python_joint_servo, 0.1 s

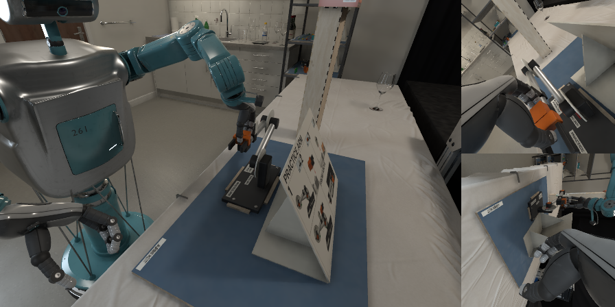R joints 104 79 -91 114 100 -34 -71, 568 -300 211, 70 -6 -71, 8 100 0, 55, tips 16 12 124, 21 82 125, 5 81 125. L joints 126 11 -119 65 98 -105 138, 609 190 229, 1 -4 -100, 7 -100 4, 55, tips 15 -11 124, 21 -82 125, 4 -80 125. Torso joints 190. Base. Camera 865 -395 558, -39 75 -53, 88 47 1
right.servo_j([1.813, 1.379, -1.593, 1.998, 1.737, -0.596, -1.239])
right.gripper.move(0.055)
right.move_thumb(0.016, 0.012, 0.124)
right.move_index(0.021, 0.082, 0.125)
right.move_middle(0.005, 0.081, 0.125)
left.servo_j([2.201, 0.188, -2.082, 1.134, 1.713, -1.833, 2.416])
left.gripper.move(0.055)
left.move_thumb(0.015, -0.011, 0.124)
left.move_index(0.021, -0.082, 0.125)
left.move_middle(0.004, -0.080, 0.125)
torso.move(0.190)
base.move(0.000, 0.000, 0.000)

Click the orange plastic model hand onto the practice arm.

right.servo_j([1.814, 1.377, -1.593, 1.998, 1.733, -0.596, -1.234])
right.move_thumb(0.016, 0.011, 0.124)
right.move_middle(0.005, 0.082, 0.125)
left.servo_j([2.201, 0.196, -2.084, 1.138, 1.706, -1.829, 2.405])
left.gripper.move(0.060)
left.move_thumb(0.015, -0.012, 0.124)
left.move_index(0.021, -0.081, 0.125)
left.move_middle(0.006, -0.092, 0.125)
